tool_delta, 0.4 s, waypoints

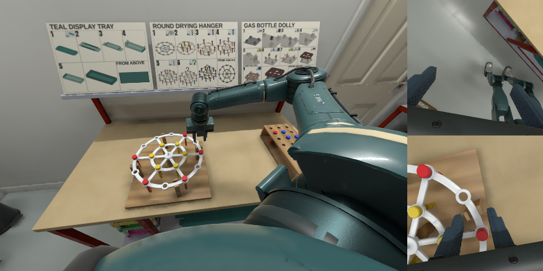R -18 432 462, -3 98 21, 99 0 12, 35. L -545 249 -27, 0 100 0, 79 0 61, 110. Base. Head -37 42. Camera 1411, 0 67 75, 100 0 0

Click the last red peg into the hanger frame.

R521647504499500500500 L500500500 B500500500 E500500
